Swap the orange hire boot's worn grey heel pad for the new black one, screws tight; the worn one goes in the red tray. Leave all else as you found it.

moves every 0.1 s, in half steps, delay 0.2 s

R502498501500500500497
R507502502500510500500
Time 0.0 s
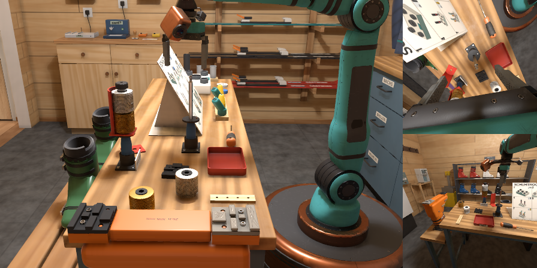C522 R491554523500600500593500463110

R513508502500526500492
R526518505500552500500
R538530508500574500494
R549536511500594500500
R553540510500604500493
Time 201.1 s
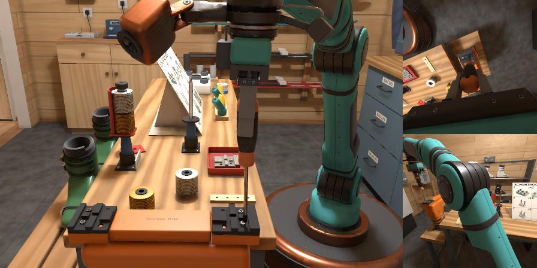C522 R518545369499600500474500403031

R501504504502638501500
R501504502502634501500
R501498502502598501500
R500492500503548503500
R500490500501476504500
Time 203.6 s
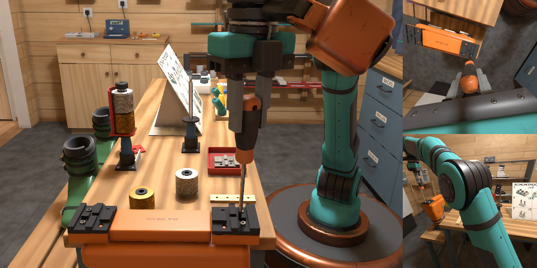C522 R518544368500600496584502555031

R504498505502366499500
R503498503502380499500
R502500501502398499500
R502506501501434502500
R505510503501466502500
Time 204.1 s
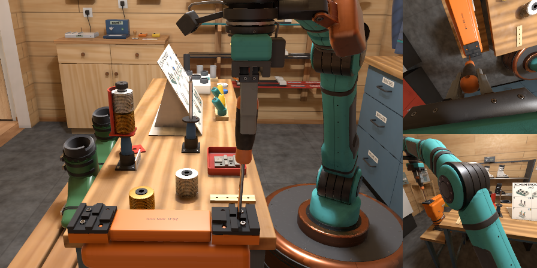C522 R518544368503600499501501600031

R505508505
hold
R502502501502502499500
hold
hold
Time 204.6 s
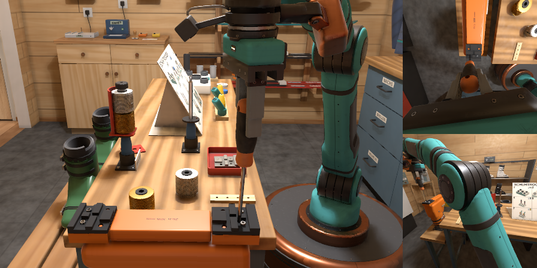C522 R519545369502600499479502598031

R502502501500546500500
R500502500500592500500
R500500500500628500500
R500500500500636500500
R500500500500638500500
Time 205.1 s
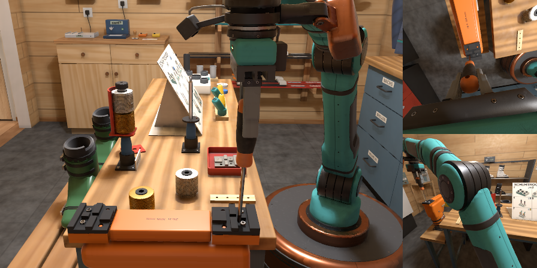C522 R519545368502600498511501599031

R501500502500638500500
R500500500500638500500
R500496500498638501500
R499496502498636501500
R501496502498636501500
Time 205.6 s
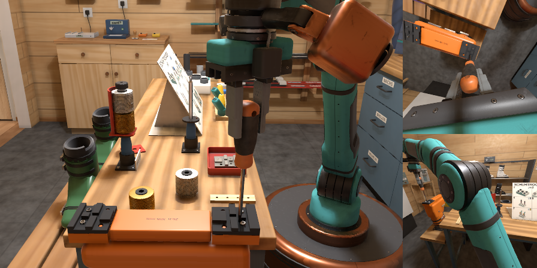C522 R518546368500600498591500541031

R501496502499636502500
R501498502499636502500
R501498502499636502500
R501498502498636501500
R502496499499636502500
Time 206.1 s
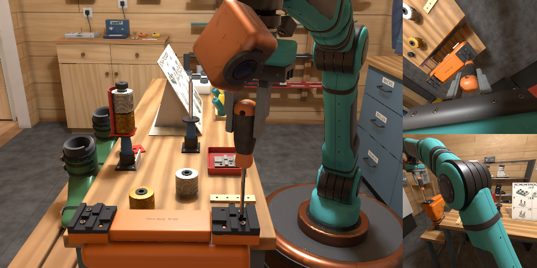C522 R517546368498600499582501443031

R504496499497636503500
R504496501497636503500
R504498501495636504500
R504498499495636504500
R504500499497636503500
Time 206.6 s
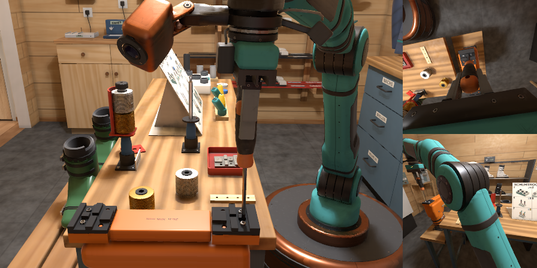C522 R518546369497600503493503400031

R503500497497636503500
R503500497495636504500
R503498497495630504500
R503492497495594504500
R502482499497544503500
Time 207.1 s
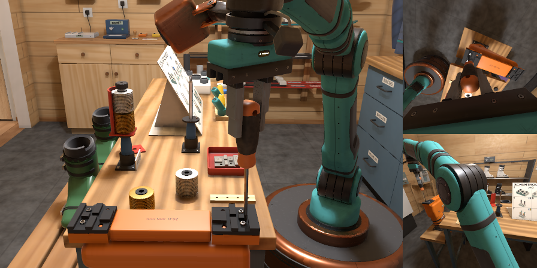C522 R518546369500600505411502455031

R500482500497474503500
R498488501499416502500
R501494502500380500500
R500498500500368500500
R500498500500366500500
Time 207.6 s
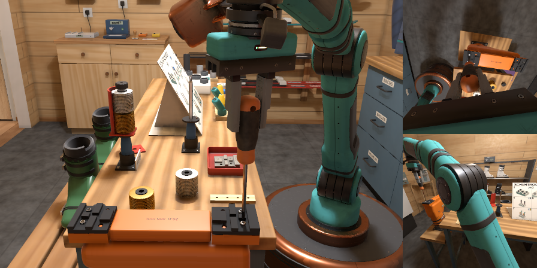C522 R518544369499600503410501456031

R500498500499366502500
R501496502499366502500
R502496501498366501500
R504496499500366500500
R503498497500366500500
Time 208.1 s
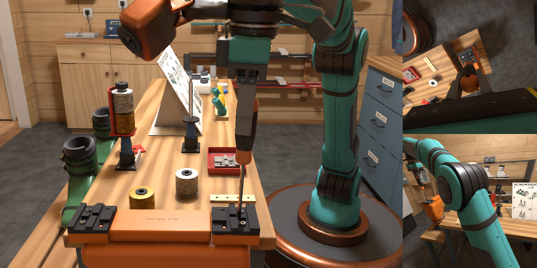C522 R517544369497600502490501400031

R504498499500366500500
R504498501499364498500
R504496501499364498500
R504496501499366498500
R504496501500366500500
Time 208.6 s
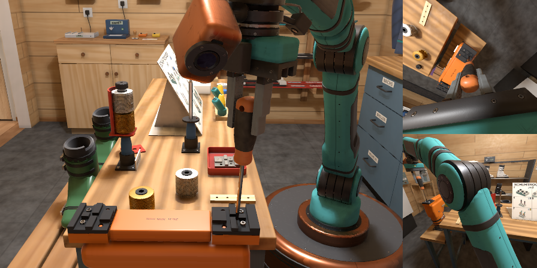C522 R518545368497600499580502440031

R504496501500366500500
R504496501500366500500
R504496501499366498500
R505496503502366499500
R503496503502366499500
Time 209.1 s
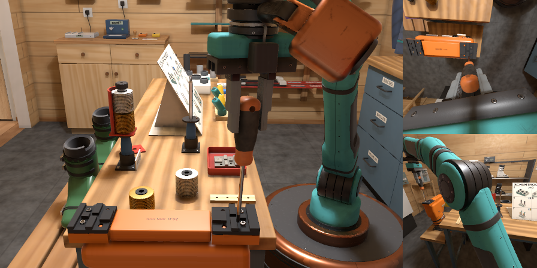C522 R518545368499600497593502537031

R505496503502366499500
R503498503502366499500
R503498503502378499500
R503498503502398499500
R503504503502434499500
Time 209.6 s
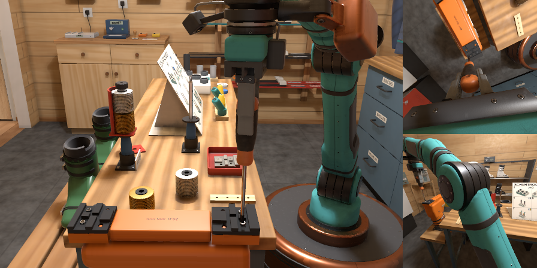C522 R519544368502600498518502598031

R502510501
R502510501501490502500
hold
hold
hold
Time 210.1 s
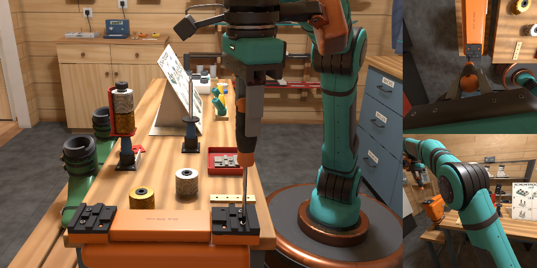C522 R519545368503600499479501598031

R504490501
R509476504501502502500
R516466504501502504500
R521466507502500506500
R516478504501500504500
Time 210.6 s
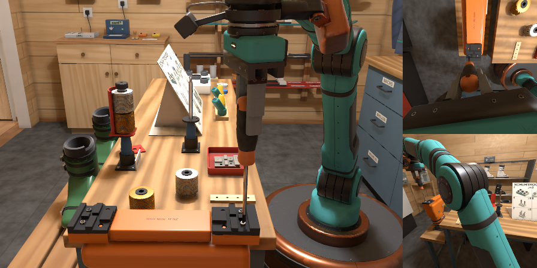C522 R519544368502600500479501598031

hold
hold
hold
hold
hold
hold
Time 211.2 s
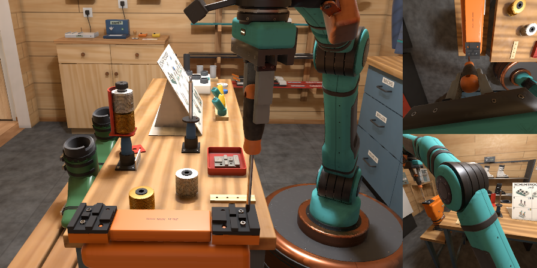C522 R521540369500600500480500598031

R496506499502500499500
R491514496504498499500
R489522497
R496522499
R501516502
R503510503
hold
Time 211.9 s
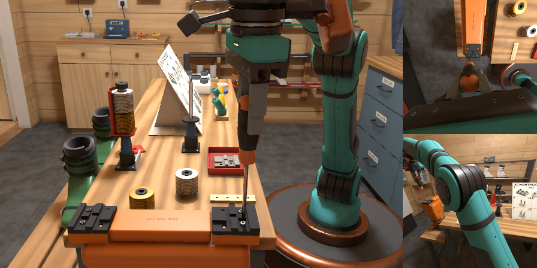C522 R519544368501600502479498598031

hold
R502498501
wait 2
R502500501500546500500
R502502499500592500500
R502502499500628500500
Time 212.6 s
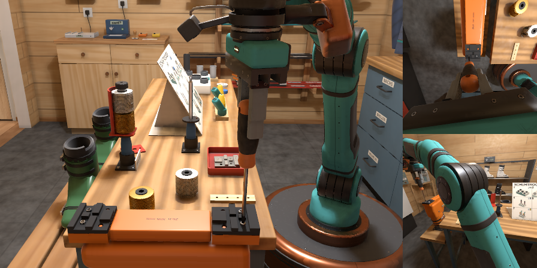C522 R519546368501600502479498598031

R502502499499636498500
R502502499499636498500
R502502499498636501500
R502502499500636500500
R502500499498638501500
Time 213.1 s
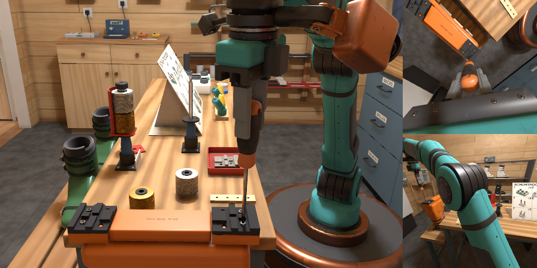C522 R519546368502600501566498575031

R502500501498638501500
R503500503498636501500
R503500503498636501500
R503500503499636498500
R503500503499636498500
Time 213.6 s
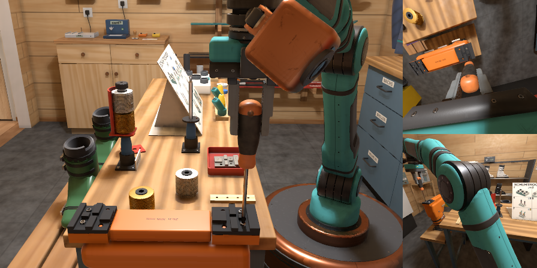C522 R519546368501600498598499481031

R503500503499636498500
R503500503500636500500
R503500503499636498500
R502500501499636498500
R502500501499636498500
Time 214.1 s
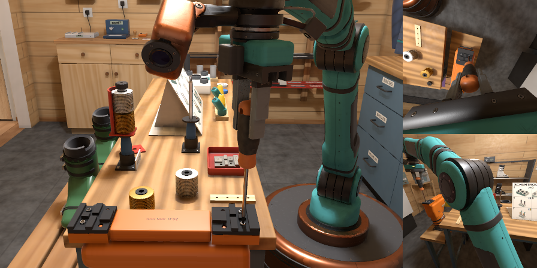C522 R519546368498600497534498406031

R504498501500636500500
R504498501500636500500
R505498503500636500500
R502498501499636498500
R504498501499632498500
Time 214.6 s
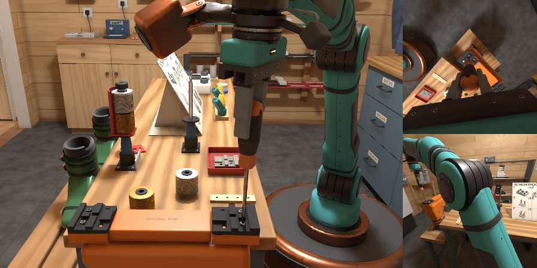C522 R519546368497600500437498422031

R502492501500596500500
R504486501500546500500
R502484501498474501500
R501486502498416501500
R500494500500380500500
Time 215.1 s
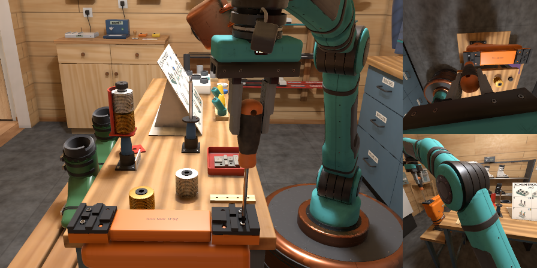C522 R519545368498600502402498483031

R502496499500368500500
R502498499500366500500
R502496501498366501500
R502496501498366501500
R502496501498366501500
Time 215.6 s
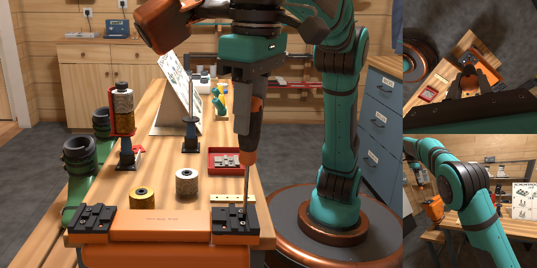C522 R519544368498600500452499412031

R502496501498364501500
R502496501498364501500
R503496503498366501500
R504496501500366500500
R504496501499366498500
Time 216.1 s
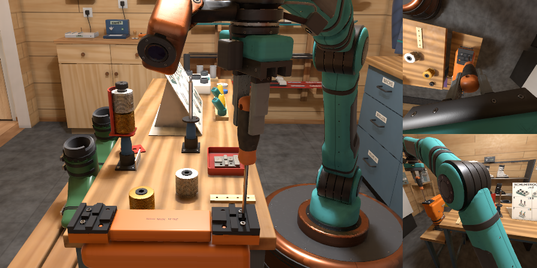C522 R519544368499600498550499413031

R504496501499366498500
R502496501499366498500
R502496501500366500500
R502498501500366500500
R504498501500366500500
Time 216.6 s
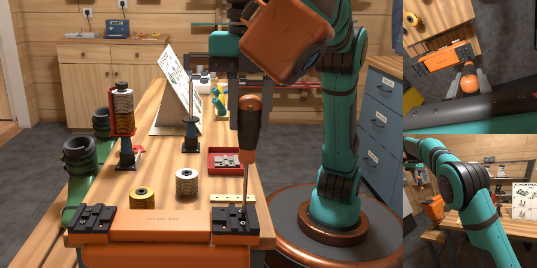C522 R519544368501600498600498497031

R505498503502366499500
R505498503502364499500
R503498503502364499500
R503498503502366499500
R503496503502380499500
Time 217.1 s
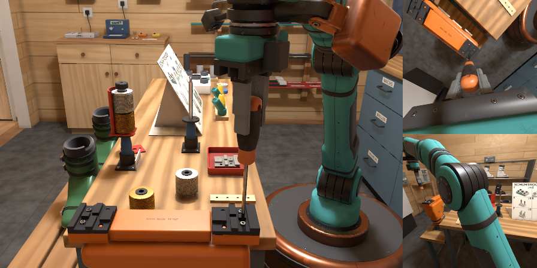C522 R519544368502600500555499584031

R504498501502398499500
R502504501500434500500
R502510501500466500500
R503508503
hold
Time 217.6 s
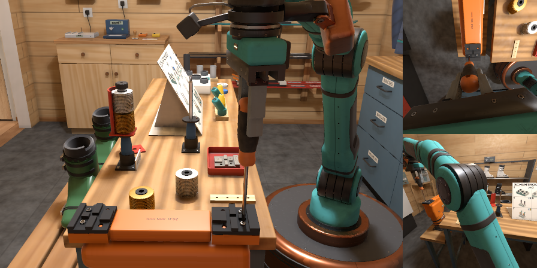C522 R519545368501600502481498598031

R502500501
hold
hold
R502500501500546500500
R502500499500592500500
R502500499500628500500
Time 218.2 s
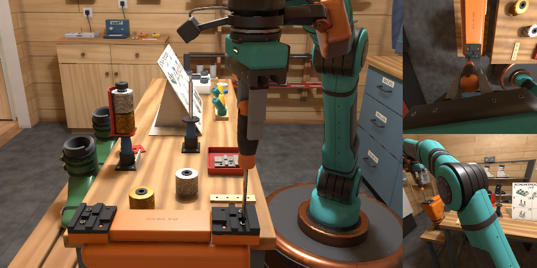C522 R519546368501600502479498598031

R500500500500636500500
R500500500500638500500
R501500502500638500500
R501500502500638500500
R501500502501636502500
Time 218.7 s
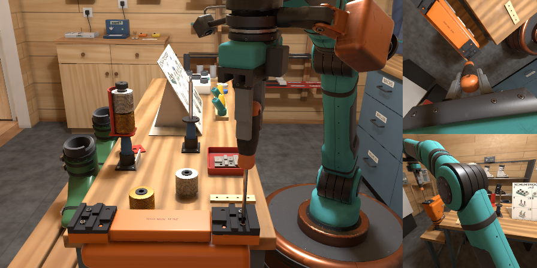C522 R519546368503600501558498581031

R501500502501636502500
R501500502500636500500
R501500502500638500500
R501500502500638500500
R501500502501638502500
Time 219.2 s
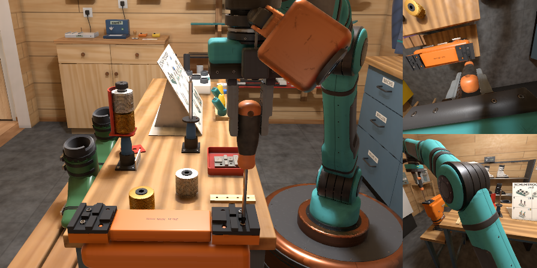C522 R519546368502600498600498492031

R503500503501638502500
R501500504501638502500
R501500504500636500500
R501500504500636500500
R501500504500636500500
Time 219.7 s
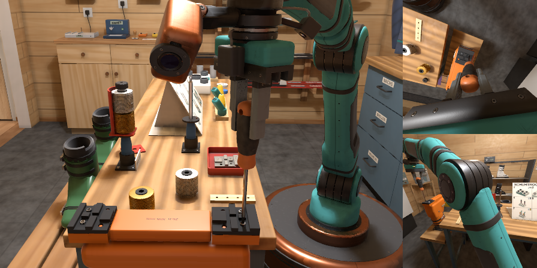C522 R518546368499600497544498410031

R503500503501638502500
R502500501501638502500
R502502501501638502500
R502502501500638500500
R504502501500634500500
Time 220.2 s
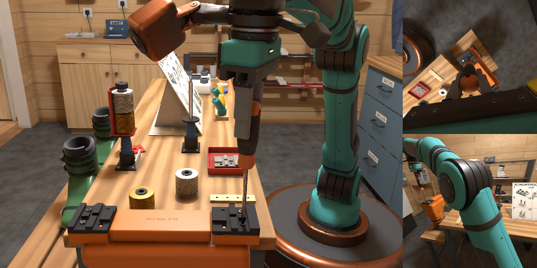C522 R518546369498600499446498416031

R504500499500600500500
R504496499498556501500
R502496501500492500500
hold
hold
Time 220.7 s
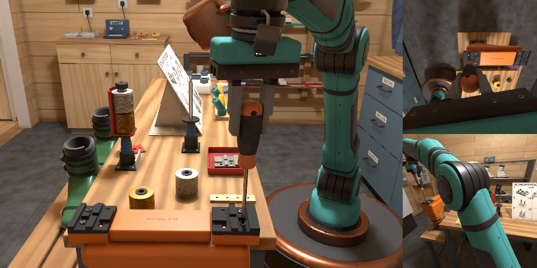C522 R519546369498600503402499481031

hold
hold
R502484501
R503468503
R503448512
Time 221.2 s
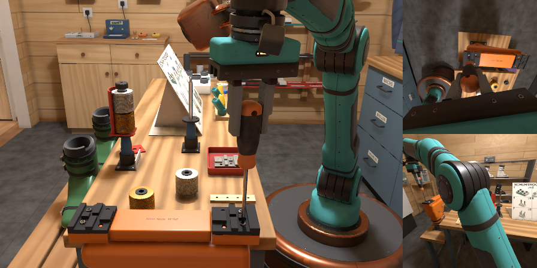C522 R519546369498600502404499472031

R506442527500502500500
R509458566500504500500
R513486604502506499500
R519510638502508501500
R521524652504508501500
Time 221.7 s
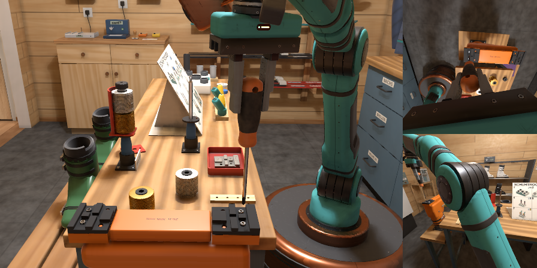C522 R519538373498600502404499473031

R514530652504508501500
R505530650506508500500
R503528649506508500500
R505528650504508501500
R510526653504508501500
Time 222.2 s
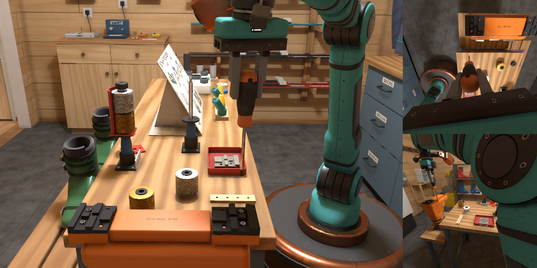C522 R521543404498600504402499478031

R515526654504508501500
R515528656506508500500
R515530656506508500500
R513528656507510502500
R515524654509510502500
